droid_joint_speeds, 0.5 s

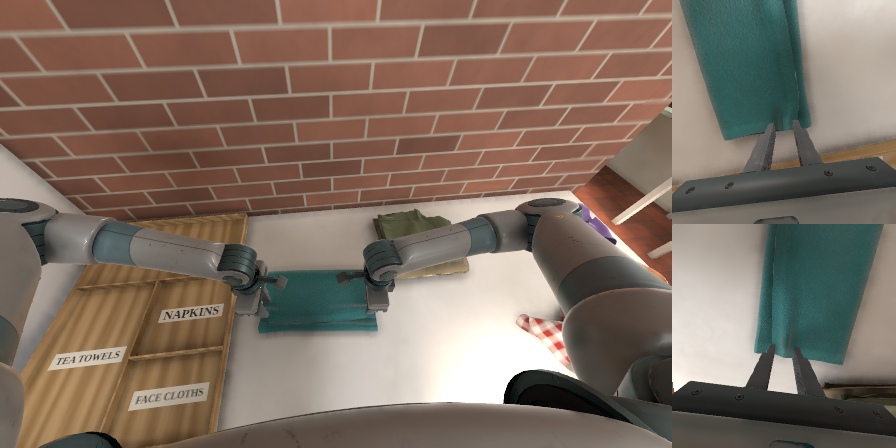R joints 61 37 -102 127 53 -83 12, 389 -138 864, 2 0 -100, 99 -11 2, 32. L joints 76 37 -118 125 56 -69 1, 415 169 864, 2 0 -100, -99 11 -2, 32. Torso joints 851. Base. Head -7 51. Camera 132 -8 1571, 63 -7 -78, -11 -99 0

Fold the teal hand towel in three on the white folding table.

[0.00, -0.01, 0.00, -0.01, 0.00, 0.00, 0.00, 0.75, 0.00, 0.00, 0.00, 0.00, 0.00, 0.00, 0.00, 0.67, 0.000, 0.000, 0.000, 0.000, 0.00, 0.00]
